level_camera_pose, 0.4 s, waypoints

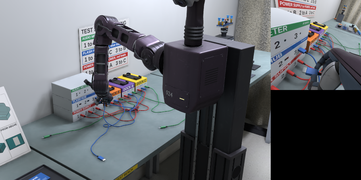R -173 697 1574, -37 89 26, 55 -2 84, 6, tips 14 25 90, 15 50 92, 5 37 55, -8 35 48, -18 35 44. Base. Camera 1642, 0 37 93, 100 -1 0
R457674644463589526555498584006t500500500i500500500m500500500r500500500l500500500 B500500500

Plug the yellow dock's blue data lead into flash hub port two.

R455675647469589533570497571000t500504498i501496498r500500499
